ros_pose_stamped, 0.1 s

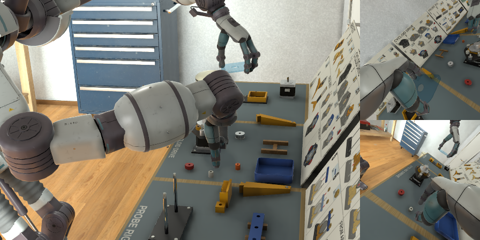R 744 -191 61, -1 0 -100, -8 100 0, 11, tips 21 36 153, 23 80 154, 9 54 93. L 733 296 176, 0 0 -100, -90 43 0, 87, tips 20 -4 153, 35 -112 154, 9 -112 154. Base. Camera 950 -1467 691, -21 90 -37, 98 22 -4
right_pose: {position: {x: 0.7436, y: -0.1914, z: 0.0615}, orientation: {x: 0.038, y: -0.999, z: 0.001, w: 0.003}}
right_gripper: {position: 0.0107}
right_thumb: {thumb_x: 0.0213, thumb_y: 0.0362, thumb_z: 0.1528}
right_index: {index_x: 0.0233, index_y: 0.0803, index_z: 0.1544}
right_middle: {middle_x: 0.0089, middle_y: 0.0542, middle_z: 0.0930}
left_pose: {position: {x: 0.7331, y: 0.2960, z: 0.1758}, orientation: {x: 0.536, y: -0.844, z: 0.001, w: 0.000}}
left_gripper: {position: 0.0875}
left_thumb: {thumb_x: 0.0204, thumb_y: -0.0038, thumb_z: 0.1533}
left_index: {index_x: 0.0346, index_y: -0.1118, index_z: 0.1544}
left_middle: {middle_x: 0.0090, middle_y: -0.1116, middle_z: 0.1542}
base: {forward: 0.0000, left: 0.0000, turn_left: 0.000}

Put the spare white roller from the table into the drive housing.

right_pose: {position: {x: 0.7348, y: -0.1892, z: 0.0494}, orientation: {x: 0.038, y: -0.999, z: 0.001, w: 0.003}}
right_thumb: {thumb_x: 0.0215, thumb_y: 0.0358, thumb_z: 0.1529}
right_index: {index_x: 0.0232, index_y: 0.0806, index_z: 0.1544}
right_middle: {middle_x: 0.0089, middle_y: 0.0542, middle_z: 0.0931}
left_pose: {position: {x: 0.7331, y: 0.2960, z: 0.1759}, orientation: {x: 0.536, y: -0.844, z: 0.001, w: 0.000}}
left_gripper: {position: 0.0725}
left_thumb: {thumb_x: 0.0219, thumb_y: -0.0299, thumb_z: 0.1523}
left_index: {index_x: 0.0331, index_y: -0.0990, index_z: 0.1547}
left_middle: {middle_x: 0.0089, middle_y: -0.0987, middle_z: 0.1526}
